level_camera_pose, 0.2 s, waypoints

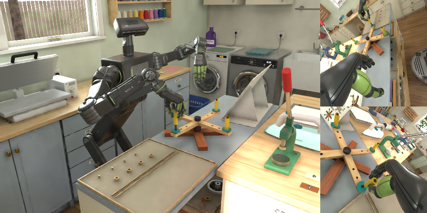R 62 499 1171, 5 100 0, 99 -5 -12, 13, tips 15 33 124, 23 60 125, 6 61 125, -10 42 58, -21 41 53. L 220 457 1671, -1 100 0, 12 0 99, 72, tips 15 -3 124, 21 -90 125, 4 -90 126, -12 -91 121, -28 -93 108. Base. Camera 663, -1 36 93, 100 2 0
R515625543505600500599495488013t500500500i500500500m500500500r500500500l500500500 L555614668499600500512500599072t500500500i500500500m500500500r500500500l500500500 B500500500

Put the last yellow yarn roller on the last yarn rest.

R515627543503600500599497488000t500504499i500499499m500497499r501500501l501500500 L555614668500600499513501599072t500500501i500500501 B499500500
